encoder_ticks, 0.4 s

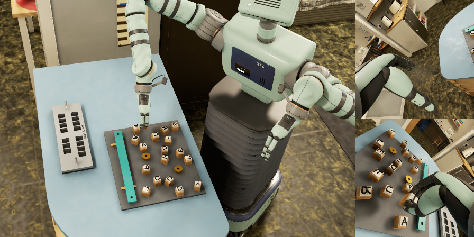R joints 127 78 -133 123 -118 22 -140, 490 -204 90, 0 0 -100, 79 62 0, 21, tips 13 23 104, 18 56 105, 3 56 105. L joints 89 89 -37 115 125 -113 87, 483 284 336, 0 0 -100, -100 0 0, 81, tips 13 10 103, 18 -89 104, 3 -90 105. Torso joints 181. Base. Camera 1359 541 1308, -57 -39 -72, -63 77 8
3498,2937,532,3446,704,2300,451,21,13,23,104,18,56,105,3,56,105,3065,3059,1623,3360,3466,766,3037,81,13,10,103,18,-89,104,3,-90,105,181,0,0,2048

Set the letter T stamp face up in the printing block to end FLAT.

3398,3011,638,3372,677,2415,468,6,15,41,98,17,44,101,3,50,103,3064,3059,1623,3361,3465,766,3037,81,13,10,103,18,-89,104,3,-90,105,181,0,0,2048
